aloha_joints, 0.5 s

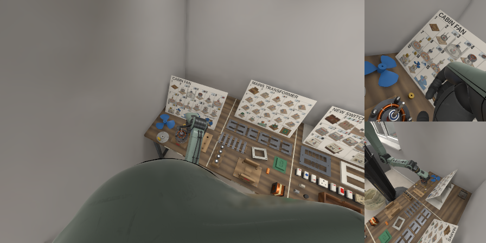R joints 31 6 93 14 -64 -14, 575 -211 137, 3 9 -100, 96 -29 0, 15, tips 23 32 129, 23 81 131, 8 52 89, -13 49 79. Torso joints 834. Base. Head -17 57. Camera 97 -21 1001, 52 -16 -84, -30 -95 0
[0.533, 0.108, 1.618, 0.247, -1.120, -0.249, 0.13, 0.023, 0.032, 0.129, 0.023, 0.081, 0.131, 0.008, 0.052, 0.089, -0.013, 0.049, 0.079, 0.834, 0.000, 0.000, 0.000, -0.302, 1.000]

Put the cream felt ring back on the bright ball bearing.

[0.681, 0.321, 1.233, 0.583, -1.248, -0.983, 0.13, 0.023, 0.033, 0.129, 0.023, 0.081, 0.131, 0.008, 0.052, 0.089, -0.013, 0.048, 0.079, 0.834, 0.000, 0.000, 0.000, -0.303, 1.000]
